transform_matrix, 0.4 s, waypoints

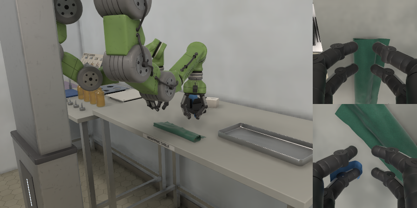R 481 -48 953, -8 0 -100, -73 69 6, 18, tips 19 -17 147, 18 17 147, -18 17 146, -18 -15 147. L 423 114 968, 0 3 -100, 100 0 0, 19, tips 18 17 147, 18 -17 146, -18 -17 147, -18 17 146. Base. Camera -327 -847 1321, 59 76 -27, 78 -62 -4
right matrix: -0.683 -0.725 -0.084 0.481 -0.728 0.686 -0.004 -0.048 0.061 0.058 -0.996 0.953; gripper: 0.018; thumb: 0.019 -0.017 0.147; index: 0.018 0.017 0.147; middle: -0.018 0.017 0.146; ring: -0.018 -0.015 0.147
left matrix: 0.004 1.000 -0.002 0.423 1.000 -0.004 0.025 0.114 0.025 -0.002 -1.000 0.968; gripper: 0.019; thumb: 0.018 0.017 0.147; index: 0.018 -0.017 0.146; middle: -0.018 -0.017 0.147; ring: -0.018 0.017 0.146
base: 0.000 0.000 0.000

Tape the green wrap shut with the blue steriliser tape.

right matrix: -0.859 -0.508 -0.057 0.473 -0.508 0.861 -0.015 -0.059 0.057 0.016 -0.998 0.954; gripper: 0.019; ring: -0.018 -0.018 0.147
left matrix: 0.004 1.000 0.002 0.424 1.000 -0.004 0.031 0.116 0.031 0.002 -1.000 0.966; thumb: 0.018 0.018 0.147; index: 0.018 -0.018 0.146
